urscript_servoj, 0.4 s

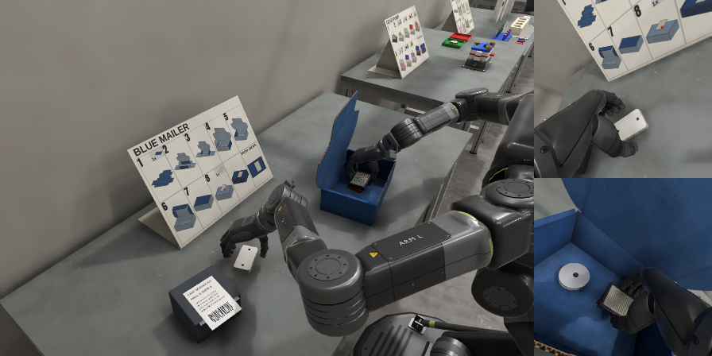R joints 61 51 -80 124 30 -72 68, 429 -149 811, 0 0 -100, 99 17 0, 48, tips 15 14 124, 21 78 125, 3 78 125, -12 78 121, -28 74 109. L joints 78 59 -93 104 41 -65 80, 523 322 815, -1 0 -100, -93 -36 1, 69, tips 15 -5 124, 21 -89 125, 4 -89 125, -13 -89 122, -28 -91 109. Torso joints 264. Base. Camera 80 826 1550, 48 -64 -60, -80 -61 1
servoj([1.0613, 0.8870, -1.3990, 2.1696, 0.5223, -1.2589, 1.1921]) # right
rq_move(126) # right
set_thumb([0.015, 0.014, 0.124]) # right
set_index([0.021, 0.078, 0.125]) # right
set_middle([0.003, 0.078, 0.125]) # right
set_ring([-0.012, 0.078, 0.121]) # right
set_little([-0.028, 0.074, 0.109]) # right
servoj([1.3555, 1.0372, -1.6233, 1.8129, 0.7087, -1.1409, 1.4001]) # left
rq_move(72) # left
set_thumb([0.015, -0.005, 0.124]) # left
set_index([0.021, -0.089, 0.125]) # left
set_middle([0.004, -0.089, 0.125]) # left
set_ring([-0.013, -0.089, 0.122]) # left
set_little([-0.028, -0.091, 0.109]) # left
set_torso([0.264])
set_base([0.000, 0.000, 0.0000])

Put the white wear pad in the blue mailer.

servoj([1.0622, 0.8848, -1.3969, 2.1715, 0.5253, -1.2678, 1.1970]) # right
rq_move(165) # right
set_thumb([0.015, 0.035, 0.121]) # right
set_index([0.021, 0.065, 0.123]) # right
set_middle([0.003, 0.073, 0.124]) # right
set_ring([-0.012, 0.075, 0.121]) # right
servoj([1.3509, 1.0351, -1.6240, 1.8102, 0.7042, -1.1381, 1.4031]) # left
rq_move(71) # left
set_base([0.000, 0.000, -0.0003])
